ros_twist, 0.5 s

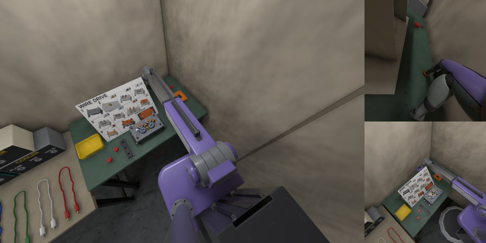R 851 107 23, -1 -3 -100, 34 94 -3, 65, tips 15 -10 122, 16 103 119, 6 36 87, -8 32 78, -18 32 70. Base. Camera 16 140 826, 45 -23 -86, -46 -89 0

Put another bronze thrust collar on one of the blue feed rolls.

twist: {linear: {x: 0.000, y: 0.000, z: -0.010}, angular: {x: 0.00, y: 0.00, z: 0.00}}
gripper: {position: 0.064}
thumb: {thumb_x: 0.000, thumb_y: 0.000, thumb_z: 0.000}
index: {index_x: 0.000, index_y: 0.000, index_z: 0.000}
middle: {middle_x: 0.000, middle_y: 0.000, middle_z: 0.000}
ring: {ring_x: 0.000, ring_y: 0.000, ring_z: 0.000}
little: {little_x: 0.000, little_y: 0.000, little_z: 0.000}
cmd_vel: {linear: {x: 0.000, y: 0.000}, angular: {z: 0.000}}
